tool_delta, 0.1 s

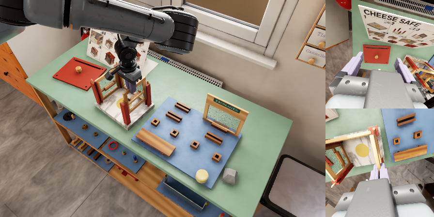R -136 760 706, 0 100 0, 77 0 -64, 7. L -393 637 1172, 0 100 0, 84 0 -55, 94. Base. Camera 978, 0 79 62, 100 0 0

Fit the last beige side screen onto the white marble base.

R501501505500500500493 L500500500 B500500500
